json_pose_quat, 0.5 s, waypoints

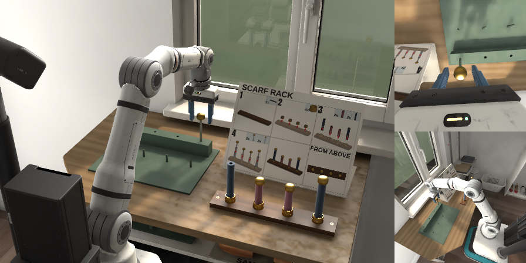R 641 -54 151, 0 0 -100, 1 100 0, 55. Base. Camera -860 -609 1038, 81 31 -51, 35 -94 -1
{"arm": {"position": [0.641, -0.054, 0.151], "rotation": [0.002, -0.006, -1.000, -0.001], "gripper": 0.055}, "base": [0.000, 0.000, 0.000]}

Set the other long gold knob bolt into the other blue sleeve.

{"arm": {"position": [0.641, -0.054, 0.150], "gripper": 0.006}}
